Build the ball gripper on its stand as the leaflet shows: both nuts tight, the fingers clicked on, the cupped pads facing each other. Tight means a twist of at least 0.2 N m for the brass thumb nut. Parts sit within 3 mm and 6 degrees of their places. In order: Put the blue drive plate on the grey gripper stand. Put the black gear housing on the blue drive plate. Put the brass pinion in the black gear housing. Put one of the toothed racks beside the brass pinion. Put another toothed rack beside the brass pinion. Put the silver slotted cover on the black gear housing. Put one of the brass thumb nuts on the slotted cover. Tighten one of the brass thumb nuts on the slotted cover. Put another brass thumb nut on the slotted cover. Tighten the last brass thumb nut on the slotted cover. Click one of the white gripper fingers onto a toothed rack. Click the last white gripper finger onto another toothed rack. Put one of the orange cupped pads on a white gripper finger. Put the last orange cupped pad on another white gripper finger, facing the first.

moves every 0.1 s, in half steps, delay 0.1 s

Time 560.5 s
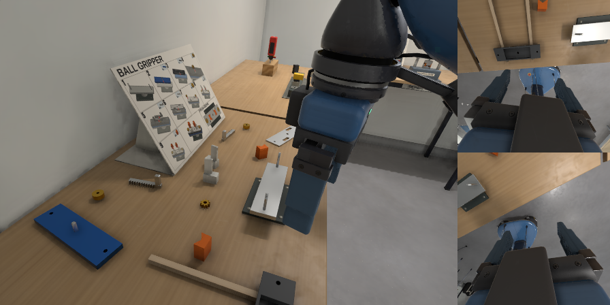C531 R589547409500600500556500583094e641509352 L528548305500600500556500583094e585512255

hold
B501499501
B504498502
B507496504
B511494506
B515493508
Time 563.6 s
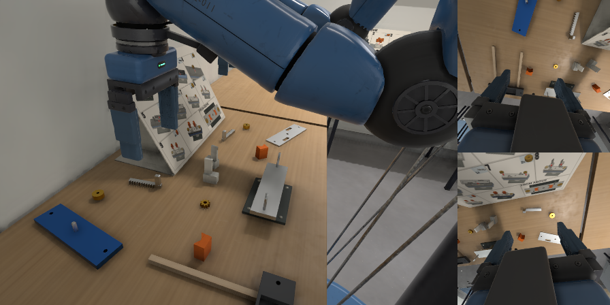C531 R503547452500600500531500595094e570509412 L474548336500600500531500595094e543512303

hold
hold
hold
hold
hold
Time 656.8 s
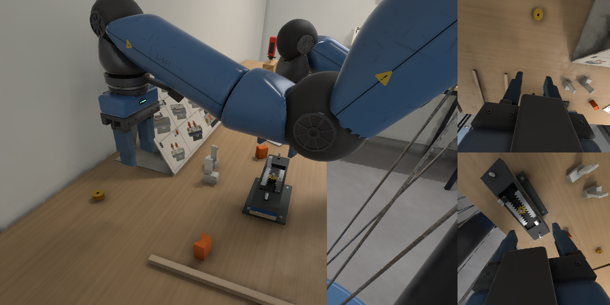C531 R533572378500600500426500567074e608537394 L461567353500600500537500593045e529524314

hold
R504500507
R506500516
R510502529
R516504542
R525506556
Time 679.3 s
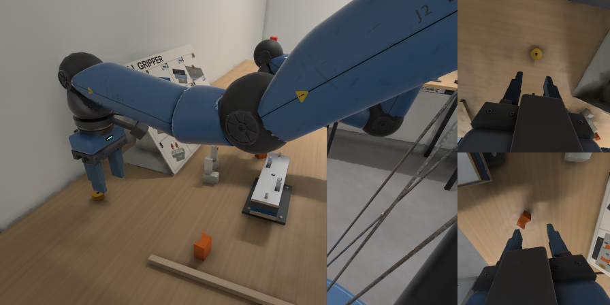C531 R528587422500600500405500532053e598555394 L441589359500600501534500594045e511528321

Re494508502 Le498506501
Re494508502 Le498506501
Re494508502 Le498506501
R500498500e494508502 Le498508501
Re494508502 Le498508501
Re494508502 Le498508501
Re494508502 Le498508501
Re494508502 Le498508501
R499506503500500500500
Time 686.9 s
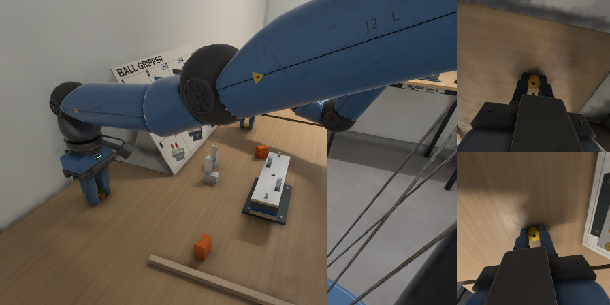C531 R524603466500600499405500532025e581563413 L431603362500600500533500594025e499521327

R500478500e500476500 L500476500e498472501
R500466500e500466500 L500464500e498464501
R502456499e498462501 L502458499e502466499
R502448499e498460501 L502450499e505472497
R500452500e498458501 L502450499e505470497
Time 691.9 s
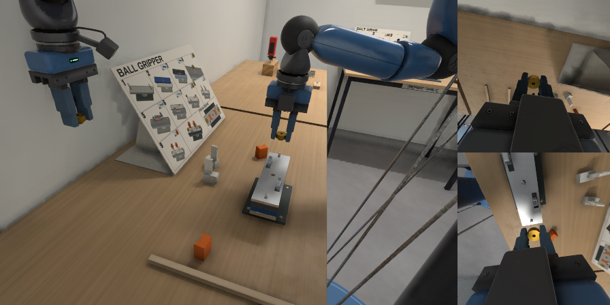C531 R538572389501600500405501532025e618518394 L431555362500600500533500594025e499472327

hold
hold
hold
hold
R499502498
R501506497
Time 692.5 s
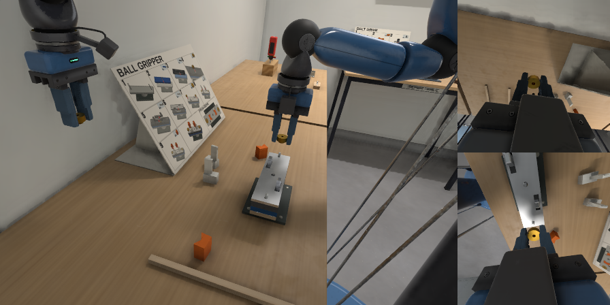C531 R538573388501600500405501532025e618518394 L431555362500600500533500594025e499472327

R501512497
R501516497
R501518497
R501518497
R499514498
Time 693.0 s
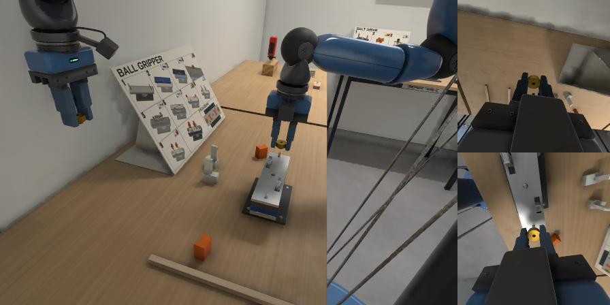C531 R538578388501600500405501532025e618518394 L431555362500600500533500594025e499472327

R500510500
R501506502
R501504502
hold
hold
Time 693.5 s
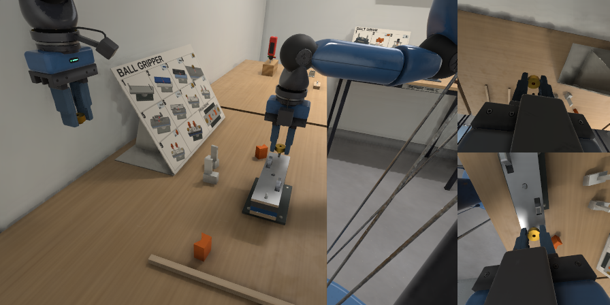C531 R538579388500600500405501532025e618518394 L431555362500600500533500594025e499472327

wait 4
R503500501
R503502501
R500504500
hold
R500502500
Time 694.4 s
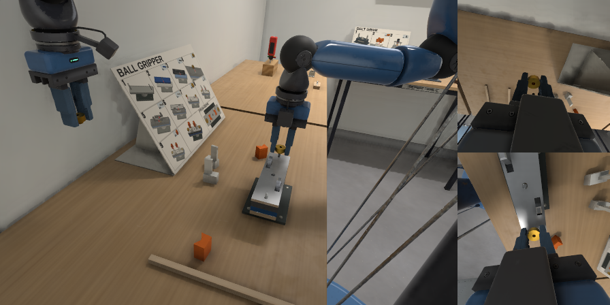C531 R538580388501600500405501532025e618518394 L431555362500600500533500594025e499472327

hold
R502502499
R502504499
R500504500
R500498500
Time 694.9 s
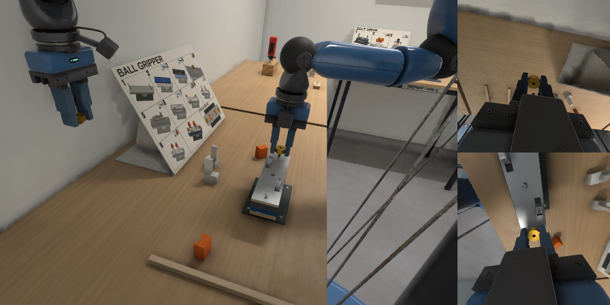C531 R538581388501600500405501532025e618518394 L431555362500600500533501594025e499472327

hold
hold
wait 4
R500502500
R500502500500506500500
R500502500500520500500
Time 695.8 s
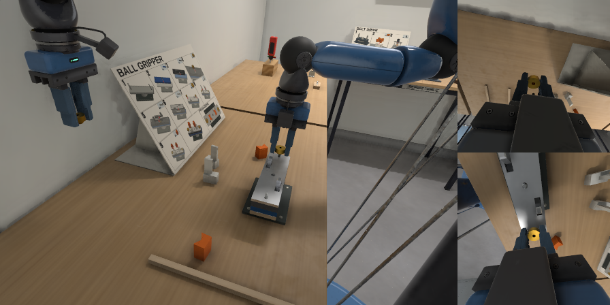C531 R538581388501600500405501532025e618518394 L431555362500600500533500594025e499472327

R500504500500536500500
R500504500500558500500
R500502500500574500500
R502502499500582500500
R502502499500584500500
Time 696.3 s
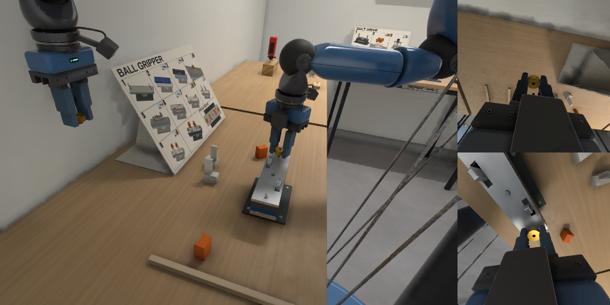C531 R538582388500600499433501575025e618518394 L431555362500600500533500594025e499472327

R500502500500582500500
R500504500500582500500
R500504500500582500500
R500504500500584500500
R500502500500584500500
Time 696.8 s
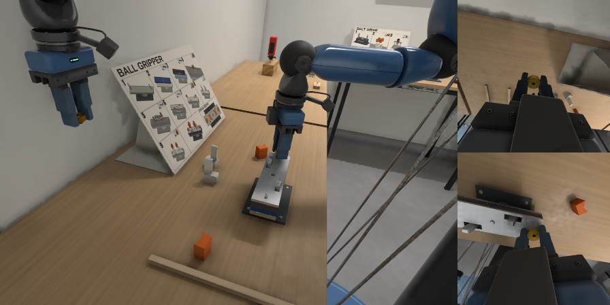C531 R539582388500600500507500600025e618518394 L431554362500600500533500594025e499472327

R500502500500582500500
R500502500502584499500
R500504500502584499500
R500502500500582500500
R500502500500582500500
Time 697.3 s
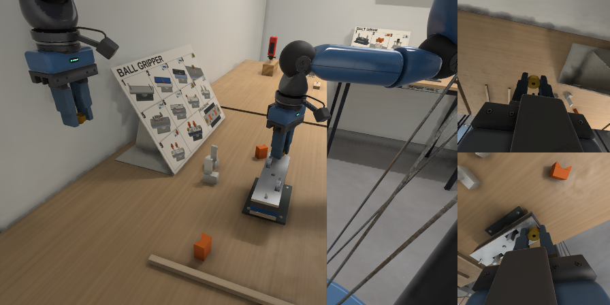C531 R539582388500600500577500564025e618518394 L431554362500600500533500594025e499472327

R500502500500584500500
R500502500501584502500
R500504500501582502500
R500502500500582500500
R500502500500584500500
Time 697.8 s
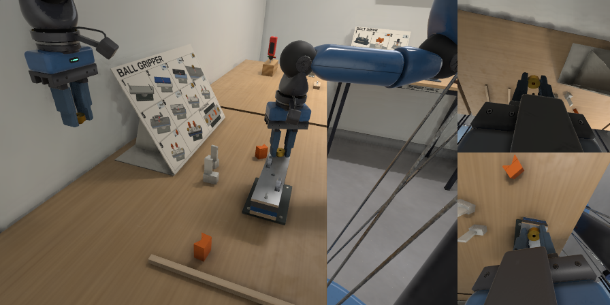C531 R539583388500600501600500490025e618518394 L431554362500600500533500594025e499472327

R500502500500584500500
R500504500500580500500
R500502500500576500500
R500502500500570500500
R500502500500556500500
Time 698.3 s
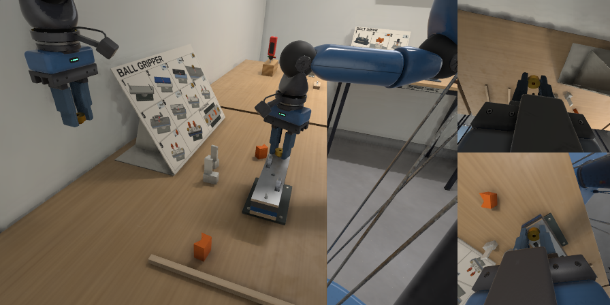C531 R539583388500600500565500424025e618518394 L431554362500600500533500594025e499472327

R500504500500536500500
R500504500500518500500
hold
hold
R500504500500498500506
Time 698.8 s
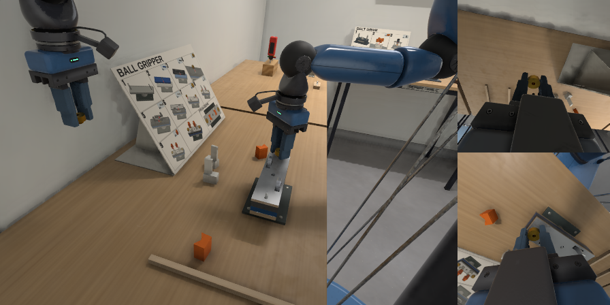C531 R539583388500600500545500411025e618518394 L431554362500600500533500594025e499472327

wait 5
R500500500500500500514
hold
hold
hold
hold
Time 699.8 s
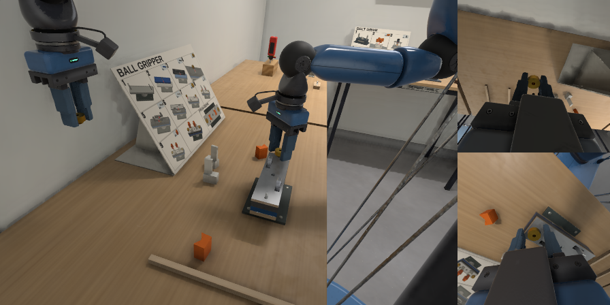C531 R538583388501600500545500411039e618518394 L431555362500600500533500594025e499472327

R500498500500486500500
R500500500500446500500
R500500500500410500500
R502500499500396500500
R502500499500394500500
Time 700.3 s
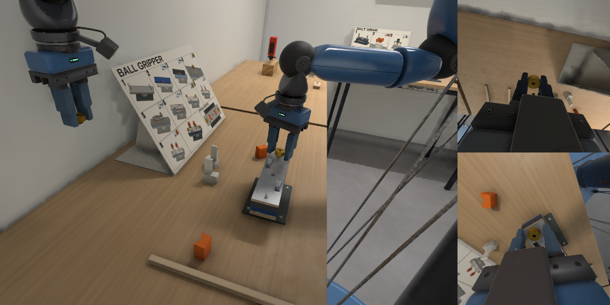C531 R539583388500600501587500450039e618518394 L431555362500600500533500594025e499472327

R501498502500394500500
R501498502499394498500
R500500500499394498500
R500500500500394500500
R500500500500394500500
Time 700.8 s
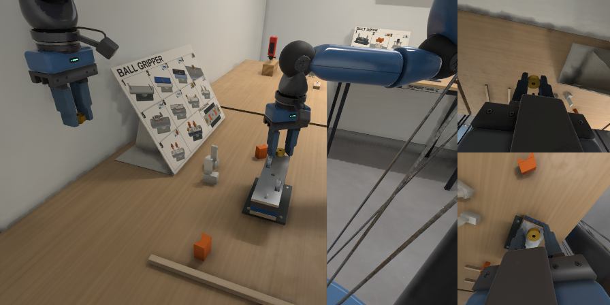C531 R539583388500600500588500548039e618518394 L431555362500600500533500594025e499472327

R502500499500394500500
R502500499500394500500
R500500500500394500500
R500498500500394500500
R500498500500394500500
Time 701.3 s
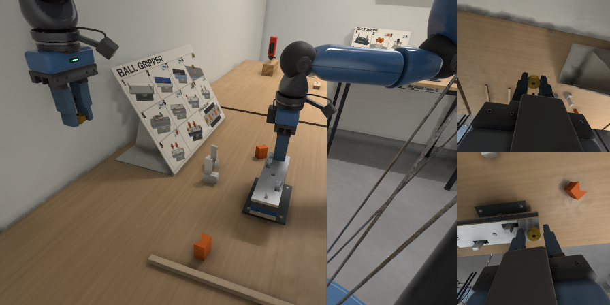C531 R539583388500600500505500600039e618518394 L431555362500600500533500594025e499472327

R500500500500398500500
R500500500500430500500
R500500500500472500500
hold
hold
